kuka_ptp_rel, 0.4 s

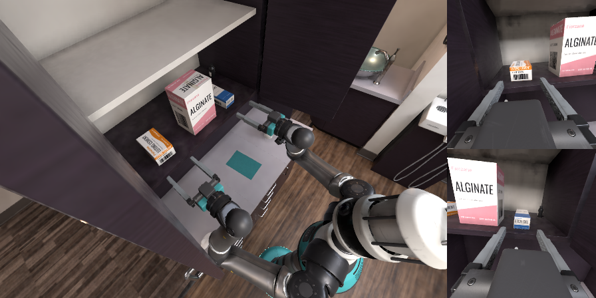R joints 68 23 -18 130 13 -102 28, 485 -166 726, 100 -1 0, -1 -100 0, 68. L joints 66 14 -8 129 14 -102 17, 484 161 732, 100 -8 0, -8 -100 2, 80. Torso joints 561. Camera 171 285 1254, 41 -41 -82, -77 -64 -7

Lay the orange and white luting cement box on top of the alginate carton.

R: PTP_REL {A1 -0.05, A2 0.00, A3 0.00, A4 -0.06, A5 -0.02, A6 0.08, A7 -0.02}
L: PTP_REL {A1 -0.89, A2 -0.21, A3 -1.05, A4 -5.21, A5 -1.08, A6 6.01, A7 -1.10}
